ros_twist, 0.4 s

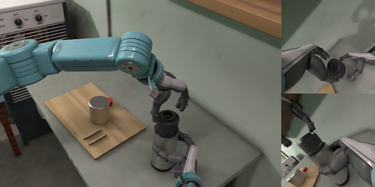R 622 47 104, 1 98 -17, 100 -1 0, 64, tips 15 9 124, 21 88 126, 4 88 125. L 621 53 219, 0 0 -100, -99 12 0, 71, tips 16 -3 125, 21 -90 125, 5 -90 125. Camera 217 -274 673, 54 58 -61, 75 -65 4

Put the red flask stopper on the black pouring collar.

right_twist: {linear: {x: 0.000, y: 0.000, z: 0.000}, angular: {x: 0.00, y: 0.00, z: 0.00}}
right_gripper: {position: 0.050}
right_thumb: {thumb_x: 0.000, thumb_y: 0.000, thumb_z: 0.000}
right_index: {index_x: 0.000, index_y: 0.000, index_z: 0.000}
right_middle: {middle_x: 0.000, middle_y: 0.000, middle_z: 0.000}
left_twist: {linear: {x: 0.005, y: 0.039, z: 0.044}, angular: {x: 0.00, y: 0.00, z: -0.04}}
left_gripper: {position: 0.060}
left_thumb: {thumb_x: 0.000, thumb_y: -0.020, thumb_z: 0.000}
left_index: {index_x: 0.000, index_y: 0.023, index_z: 0.000}
left_middle: {middle_x: 0.000, middle_y: 0.022, middle_z: 0.000}
